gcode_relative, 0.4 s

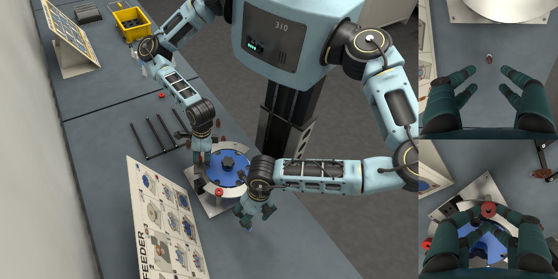R 330 -61 942, 0 0 -100, -77 -64 0, 21, tips 18 -18 130, 19 19 131, -19 5 130, -19 -5 130. L 390 209 964, 0 0 -100, -95 31 0, 40, tips 19 28 131, 19 -29 131, -19 -28 131, -19 28 131. Base. Camera 742 396 1753, -46 -47 -76, -70 71 -2

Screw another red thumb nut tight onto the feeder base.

T1 G91 G1 X4.5 Y2.6 Z-0.2 A0.1 B-0.3 C-16.2 S6.6
T2 G91 G1 X0.0 Y0.0 Z0.0 A0.0 B0.0 C0.0 S40.3
